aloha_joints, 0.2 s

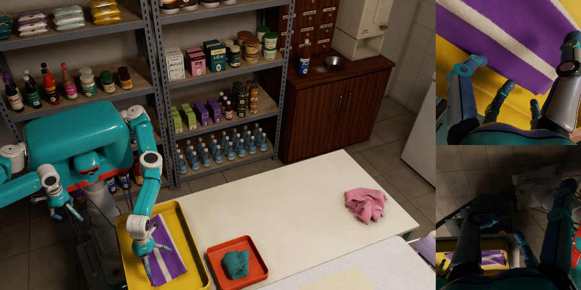R joints 88 57 -65 135 102 -91 -25, 303 -157 154, 0 0 -100, -53 85 0, 36, tips 0 -25 123, 92 0 112, 0 24 123, -96 0 109. L joints 88 11 -67 32 -99 88 114, 602 66 50, -1 0 -100, 23 97 0, 77, tips 0 95 109, 52 0 123, 0 5 112, -73 0 123. Torso joints 396. Base. Camera 1453 -70 1307, -67 37 -64, 50 87 -2
[1.533, 0.184, -1.169, 0.552, -1.720, 1.539, 1.983, 0.61, 0.000, 0.095, 0.109, 0.052, 0.000, 0.123, 0.000, 0.005, 0.112, -0.073, 0.000, 0.123, 1.541, 0.994, -1.135, 2.355, 1.778, -1.586, -0.433, 0.29, 0.000, -0.025, 0.123, 0.092, 0.000, 0.112, 0.000, 0.024, 0.123, -0.096, 0.000, 0.109, 0.396, 0.000, 0.000, 0.000]

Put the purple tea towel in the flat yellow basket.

[1.533, 0.184, -1.169, 0.552, -1.720, 1.539, 1.983, 0.56, 0.000, 0.096, 0.108, 0.052, 0.000, 0.124, 0.000, 0.012, 0.104, -0.073, 0.000, 0.123, 1.541, 0.994, -1.135, 2.355, 1.778, -1.586, -0.433, 0.29, 0.000, -0.025, 0.123, 0.095, 0.000, 0.109, 0.000, 0.025, 0.123, -0.096, 0.000, 0.109, 0.396, 0.000, 0.000, 0.000]
